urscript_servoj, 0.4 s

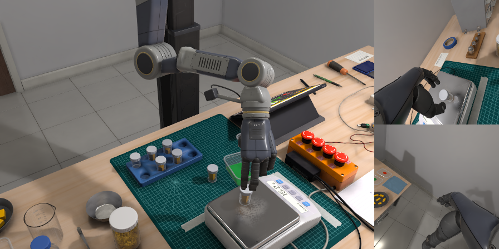R joints 10 84 -67 85 47 -97 62, 553 5 1234, 0 0 -100, 100 0 0, 96, tips 15 -12 123, 21 106 124, 4 106 125, -13 107 122, -28 104 102. L joints 70 19 41 81 20 -75 -59, 96 650 920, 2 2 -100, -58 -82 -3, 46, tips 15 -16 124, 24 -77 125, 6 -77 125, -10 -41 66, -21 -39 60. Torso joints 742. Camera 526 1062 1516, -43 -67 -61, -83 55 -1
servoj([0.1799, 1.4731, -1.1680, 1.4826, 0.8131, -1.7012, 1.0896]) # right
rq_move(0) # right
set_thumb([0.015, -0.012, 0.123]) # right
set_index([0.021, 0.106, 0.124]) # right
set_middle([0.004, 0.106, 0.125]) # right
set_ring([-0.013, 0.107, 0.122]) # right
set_little([-0.028, 0.104, 0.102]) # right
servoj([1.2287, 0.3332, 0.7074, 1.4210, 0.3536, -1.3057, -1.0223]) # left
rq_move(133) # left
set_thumb([0.015, -0.016, 0.124]) # left
set_index([0.024, -0.077, 0.125]) # left
set_middle([0.006, -0.077, 0.125]) # left
set_ring([-0.010, -0.041, 0.066]) # left
set_little([-0.021, -0.039, 0.060]) # left
set_torso([0.742])

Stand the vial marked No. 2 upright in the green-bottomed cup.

servoj([0.1796, 1.4730, -1.1681, 1.4814, 0.8131, -1.7010, 1.0889]) # right
servoj([1.2309, 0.3392, 0.7088, 1.4052, 0.3554, -1.2875, -1.0280]) # left
rq_move(132) # left
set_thumb([0.015, -0.017, 0.124]) # left
set_middle([0.006, -0.077, 0.126]) # left
set_ring([-0.010, -0.041, 0.065]) # left
